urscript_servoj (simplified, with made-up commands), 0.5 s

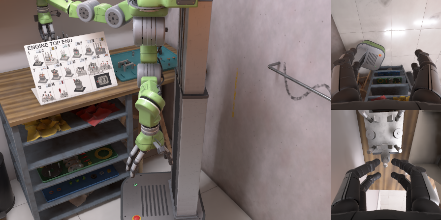R joints 32 53 24 29 49 -134 -101, 599 -523 1012, 0 0 -100, -48 88 0, 24, tips 19 -20 146, 18 20 146, -18 20 147, -18 -20 146. L joints 87 -63 95 75 129 137 -117, 96 468 924, 0 0 -100, 93 37 0, 126, tips 18 74 147, 18 -74 147, -18 -74 147, -18 74 147. Torso joints 734. Base. Camera 159 1439 1782, -10 -84 -54, -99 10 2
right: servoj([0.5594, 0.9266, 0.4116, 0.5106, 0.8619, -2.3353, -1.7665])
right: rq_move(206)
right: set_thumb([0.019, -0.020, 0.146])
right: set_index([0.018, 0.020, 0.146])
right: set_middle([-0.018, 0.020, 0.147])
right: set_ring([-0.018, -0.020, 0.146])
left: servoj([1.5214, -1.0982, 1.6540, 1.3143, 2.2451, 2.3866, -2.0399])
left: rq_move(0)
left: set_thumb([0.018, 0.074, 0.147])
left: set_index([0.018, -0.074, 0.147])
left: set_middle([-0.018, -0.074, 0.147])
left: set_ring([-0.018, 0.074, 0.147])
set_torso([0.734])
set_base([0.000, 0.000, 0.0000])

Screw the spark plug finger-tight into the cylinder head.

right: servoj([0.5516, 0.9000, 0.3878, 0.5872, 0.9008, -2.3917, -2.1880])
set_base([0.000, 0.000, 0.0002])
